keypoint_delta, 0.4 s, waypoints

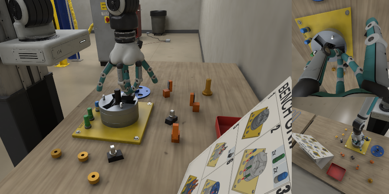R -63 266 579, 0 100 0, 26 0 -97, 7, tips 0 -13 146, 96 -31 142, 6 8 146, -7 9 146, -92 -30 144. Base. Camera 392, -2 46 89, 100 4 0

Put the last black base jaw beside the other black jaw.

R508458479500500493499500508t500514491i495501502m491490492r509489491l502501501
